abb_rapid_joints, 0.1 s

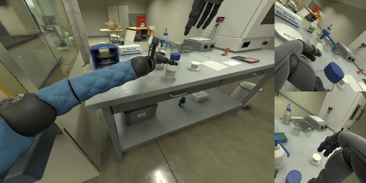R joints 164 50 -111 102 74 -107 100, 570 -380 256, 36 -8 -93, 43 -87 25, 67, tips 17 5 124, 27 88 125, 6 88 125, -16 88 121. L joints 106 -13 -83 65 32 -30 139, 618 -333 119, -2 -97 -22, -100 2 0, 95, tips 17 9 123, 29 -103 124, 6 -103 124, -18 -103 121. Torso joints 169. Camera 225 -31 281, 75 -27 -61, -34 -94 0
T_ROB_R: MoveAbsJ [164.4,50.4,-111.2,102.1,74.4,-106.8,100.1], vmax, fine, tool0;
T_ROB_R: g_MoveTo 66.9;
T_ROB_R: Set_thumb [16.9,4.9,123.5];
T_ROB_R: Set_index [27.3,88.3,124.8];
T_ROB_R: Set_middle [5.6,88.5,124.7];
T_ROB_R: Set_ring [-16.3,88.4,121.3];
T_ROB_L: MoveAbsJ [105.9,-13.4,-82.8,65.3,31.6,-29.9,138.8], vmax, fine, tool0;
T_ROB_L: g_MoveTo 94.6;
T_ROB_L: Set_thumb [16.6,8.6,123.0];
T_ROB_L: Set_index [28.7,-102.5,124.3];
T_ROB_L: Set_middle [5.6,-102.5,124.3];
T_ROB_L: Set_ring [-17.6,-102.8,121.0];
Set_torso [169.4];

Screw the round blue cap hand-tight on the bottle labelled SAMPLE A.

T_ROB_R: MoveAbsJ [164.4,50.4,-111.2,101.9,74.4,-106.7,100.1], vmax, fine, tool0;
T_ROB_R: Set_thumb [17.3,4.9,123.5];
T_ROB_R: Set_index [27.0,88.1,124.7];
T_ROB_R: Set_middle [5.6,88.7,124.8];
T_ROB_R: Set_ring [-16.0,88.6,121.3];
T_ROB_L: MoveAbsJ [113.8,-8.3,-85.6,71.1,38.4,-30.5,141.5], vmax, fine, tool0;
T_ROB_L: g_MoveTo 95.7;
T_ROB_L: Set_thumb [16.7,9.3,122.7];
T_ROB_L: Set_index [28.6,-103.0,124.8];
T_ROB_L: Set_middle [5.6,-103.1,124.0];
T_ROB_L: Set_ring [-18.1,-103.3,121.0];
